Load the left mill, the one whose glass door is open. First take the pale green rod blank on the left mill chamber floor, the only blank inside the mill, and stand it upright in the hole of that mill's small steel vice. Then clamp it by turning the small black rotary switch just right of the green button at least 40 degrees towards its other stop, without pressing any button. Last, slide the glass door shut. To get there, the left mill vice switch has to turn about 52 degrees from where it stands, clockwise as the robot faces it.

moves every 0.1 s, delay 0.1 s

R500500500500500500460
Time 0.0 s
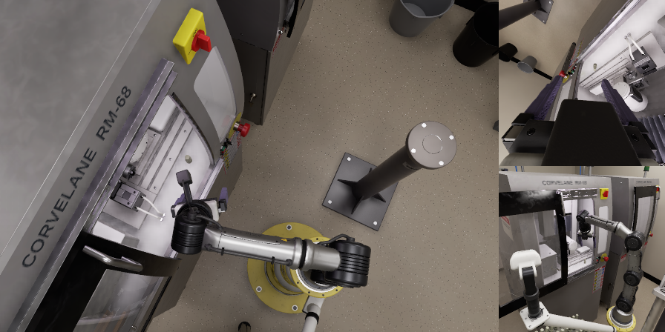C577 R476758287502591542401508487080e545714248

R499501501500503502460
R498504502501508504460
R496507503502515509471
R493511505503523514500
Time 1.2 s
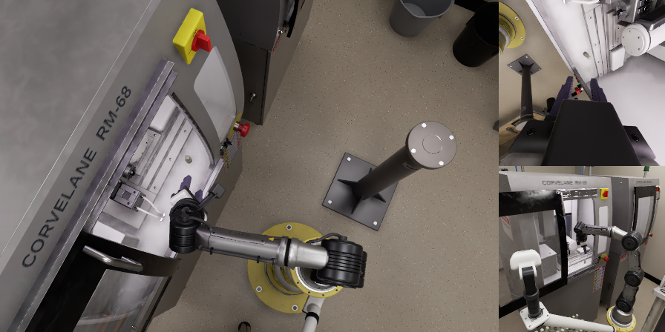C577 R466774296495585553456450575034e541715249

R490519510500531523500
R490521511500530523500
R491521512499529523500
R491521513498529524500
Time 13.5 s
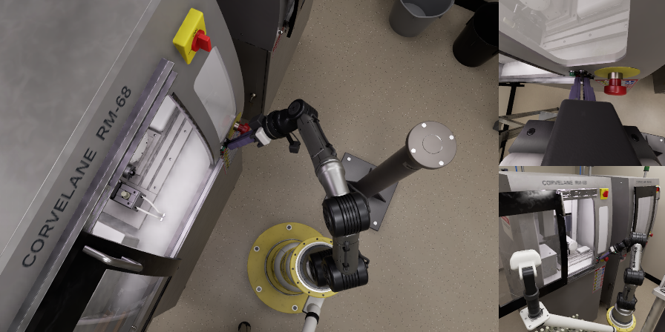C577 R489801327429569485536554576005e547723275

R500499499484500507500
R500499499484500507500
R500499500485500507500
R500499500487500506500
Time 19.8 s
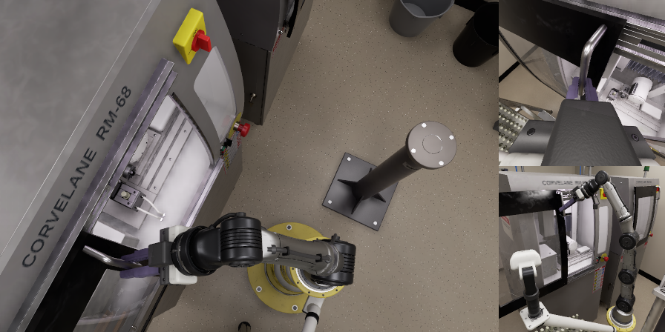C577 R449694246423563487493512599012e539714249

R509500519502502500500
R512500527502503500500
R516500535502505499500
R519500541503505499500
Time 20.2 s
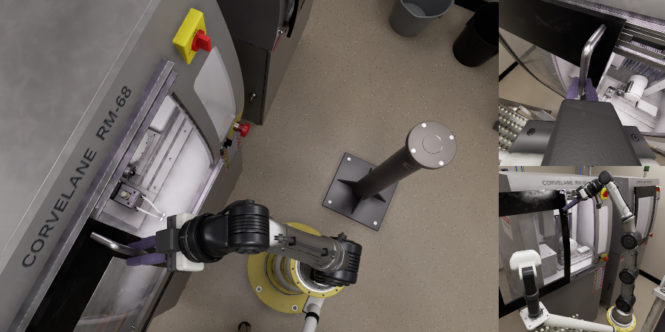C577 R453694255423563489496512599012e542714250

R520500544503506500500
R520500544503506500500
R519500544503506500500
R519500545503506500500
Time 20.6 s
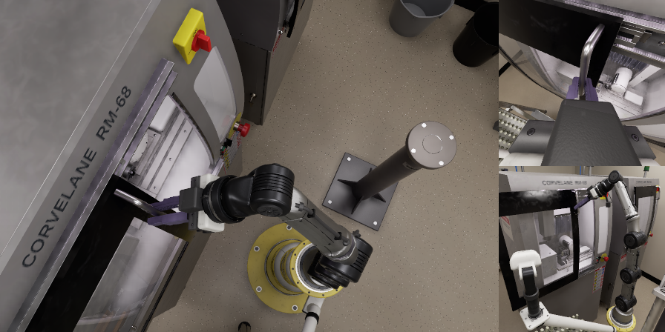C577 R462694272423564496503510599012e545714253

R519500545502506499500
R519500545502506499500
R519500545503506500500
R519500544503506500500
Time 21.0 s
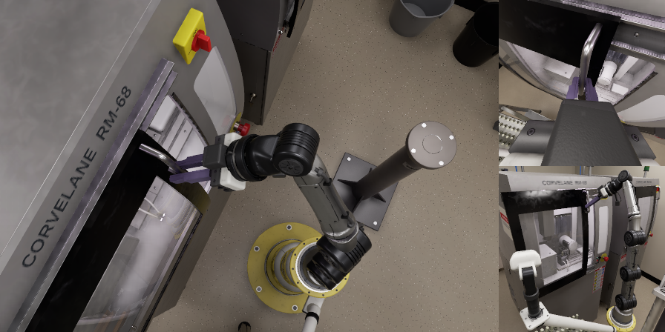C577 R470694290424565502510509599012e543714259

R517500542502506500500
R516500539502505500500
R513500533502504500500
R510500527502504500500
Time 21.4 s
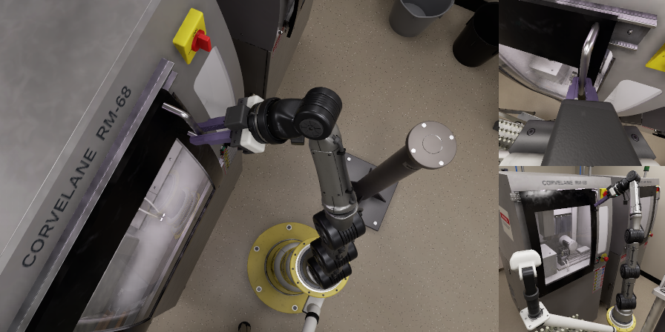C577 R478694306424565508517507598012e541717271

R506500519
R504500514501502500500e493509523
R502501509e496505513
R501501507e500501502
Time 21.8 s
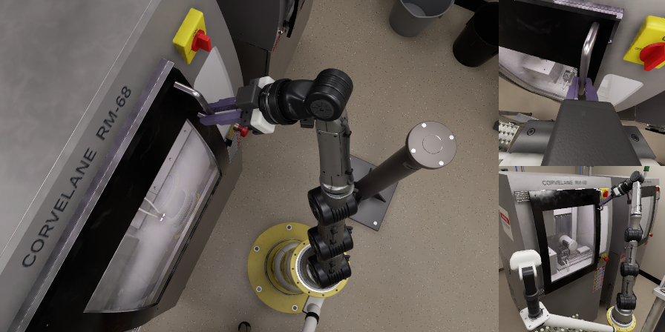C577 R481694313425565511520506598012e540720279

Re501499498
hold
hold
R500501504501501500530
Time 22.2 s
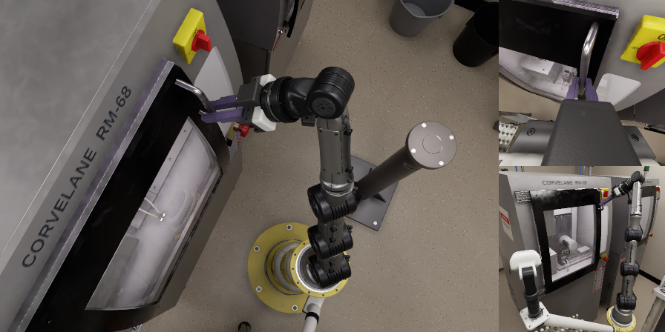C577 R481694313425565511520506598012e540719278

hold
R499501503
hold
R501499499
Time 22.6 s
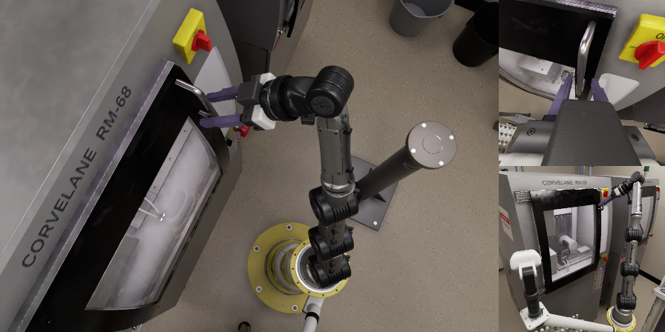C577 R481694314425565512521506598042e541719276

R504500498500501499500
R509502497500503498500
R516505495500505496500
R523508492500507495500
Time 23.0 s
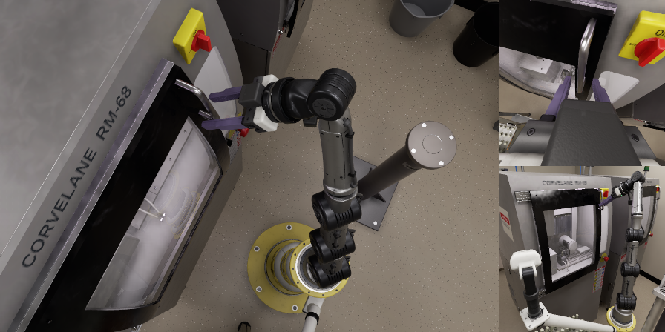C577 R484695313427566514523505597042e544716269

R526510491501508494500
R525509491501508494500
R519507494500506496500
R512504496500504497500
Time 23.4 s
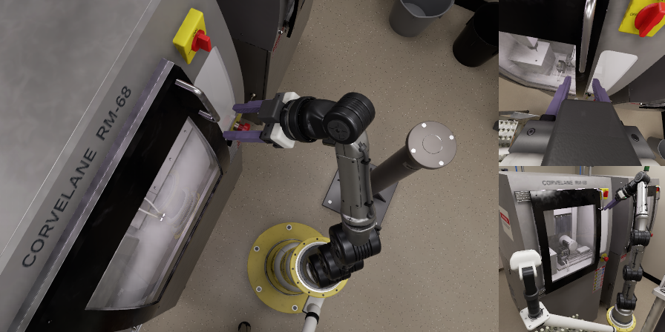C577 R494699309434572522534502594042e550714255

R506502498
hold
hold
hold
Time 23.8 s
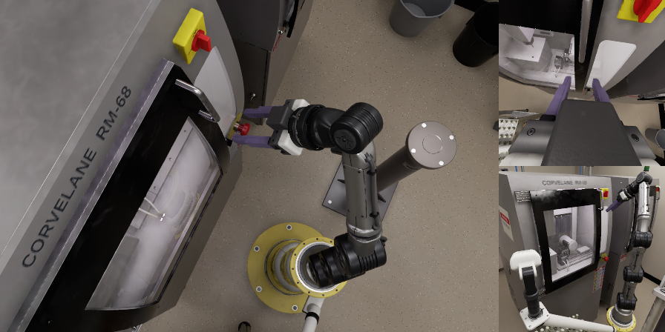C577 R497699309436573524537502593042e551713254

hold
hold
hold
hold
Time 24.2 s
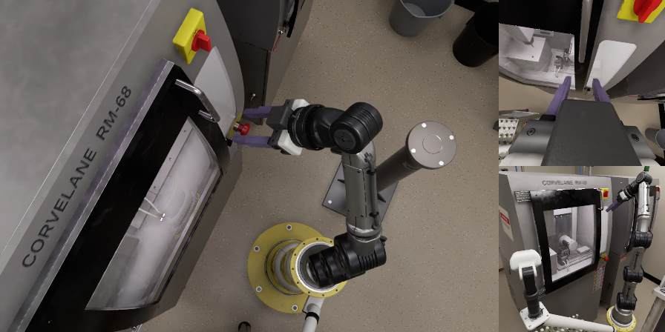C577 R497699309436573524537502593042e551713254

hold
hold
hold
hold
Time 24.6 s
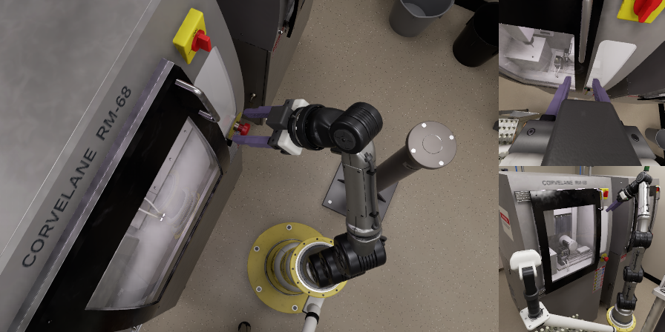C577 R497699309436573524537502593042e551713254

done
